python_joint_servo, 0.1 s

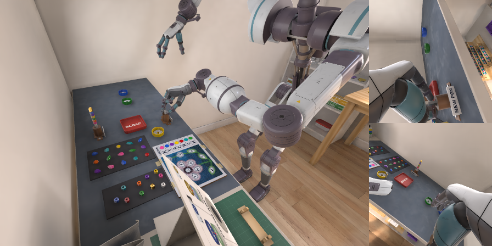R joints 30 146 -38 134 29 -1 101, 484 -497 261, 0 0 -100, 100 0 0, 119, tips 21 -13 152, 30 130 154, 6 130 155. L joints 87 7 -91 105 -5 -80 16, 670 -247 64, 77 32 -55, -41 91 -4, 4, tips 22 -41 153, 24 -75 155, 9 -56 78. Torso joints 438. Base. Camera 1036 446 557, -46 -66 -59, -83 55 3
right.servo_j([0.518, 2.546, -0.671, 2.335, 0.509, -0.017, 1.768])
right.gripper.move(0.119)
right.move_thumb(0.021, -0.013, 0.152)
right.move_index(0.030, 0.130, 0.154)
right.move_middle(0.006, 0.130, 0.155)
left.servo_j([1.522, 0.124, -1.594, 1.824, -0.082, -1.404, 0.285])
left.gripper.move(0.004)
left.move_thumb(0.022, -0.041, 0.153)
left.move_index(0.024, -0.075, 0.155)
left.move_middle(0.009, -0.056, 0.078)
torso.move(0.438)
base.move(0.000, 0.000, 0.000)

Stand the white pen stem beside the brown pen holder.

left.gripper.move(0.012)
left.move_thumb(0.022, -0.035, 0.153)
left.move_index(0.023, -0.080, 0.155)
left.move_middle(0.009, -0.055, 0.083)
